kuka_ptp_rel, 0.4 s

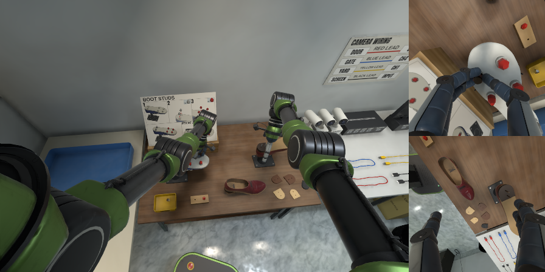R joints -9 62 13 6 -114 10, 672 -117 1089, 0 0 -100, 100 0 0, 126, tips 0 -75 146, 12 74 147, -12 74 147. L joints -4 43 27 -8 -106 -13, 623 194 961, 6 -1 -100, -95 31 -6, 5, tips 0 17 144, 12 -1 144, -12 -8 147. Torso joints 844. Base. Camera 106 19 1841, 58 17 -80, 28 -96 0

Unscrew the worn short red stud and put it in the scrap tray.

R: PTP_REL {A1 0.02, A2 -0.93, A3 1.97, A4 0.05, A5 -1.11, A6 0.09}
L: PTP_REL {A1 4.49, A2 -8.52, A3 16.26, A4 25.74, A5 1.52, A6 43.80}
L: GRIP(0.0)
L: SET_index({index_x 0.0, index_y -3.4, index_z 1.4})
L: SET_middle({middle_x 0.0, middle_y 1.5, middle_z -0.9})
